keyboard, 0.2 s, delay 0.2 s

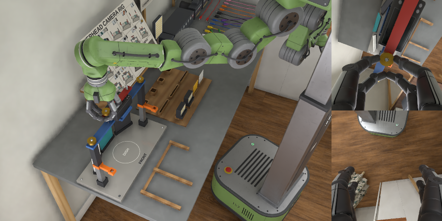R 747 1063 1362, 0 100 0, -84 0 54, 126, tips 18 -74 147, 18 74 147, -18 74 147, -18 -74 147. L -196 809 728, 1 100 0, 100 -1 -8, 22, tips 18 19 146, 18 -20 147, -18 -6 142, -18 6 142. Base. Camera 1133, 0 73 68, 100 0 0

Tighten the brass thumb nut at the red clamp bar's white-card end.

L> a5 w5 e25 x15
